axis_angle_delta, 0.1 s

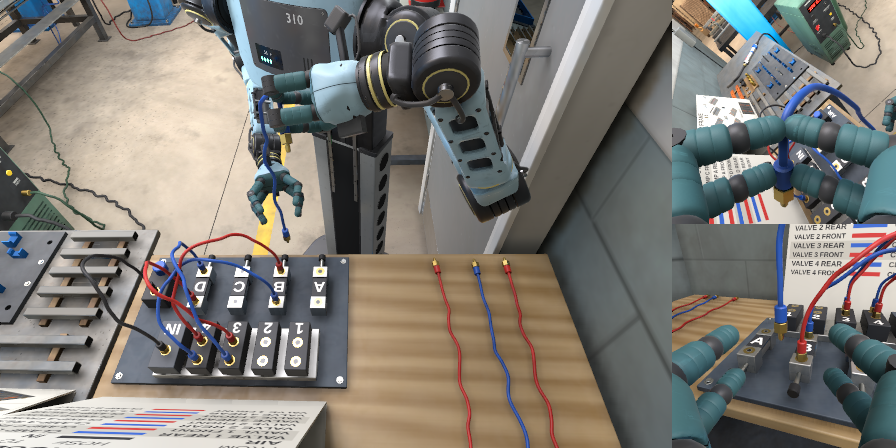R 274 45 968, 69 72 -3, 72 -69 0, 61, tips 18 -39 131, 19 39 131, -19 39 131, -19 -38 131. L 363 174 1306, 29 -87 -39, -80 0 -60, 0, tips 19 7 109, 19 -7 107, -19 -12 108, -19 11 108. Base. Camera 670 483 1591, -52 -38 -77, -53 84 -6

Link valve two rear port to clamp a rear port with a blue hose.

right position: 0.6 0.5 0.9; rotation: 0.15 -0.99 0.01 0.1; gripper: 5.5; thumb: 0.0 0.5 0.0; index: 0.0 -0.5 0.0; middle: 0.0 -0.5 0.0; ring: 0.0 0.5 0.0
left position: 0.0 0.0 0.0; thumb: 0.0 -0.7 -0.7; index: 0.0 0.9 -0.6; middle: 0.0 1.2 -0.9; ring: 0.0 -1.2 -0.8
base: 0.0 0.0 0.0
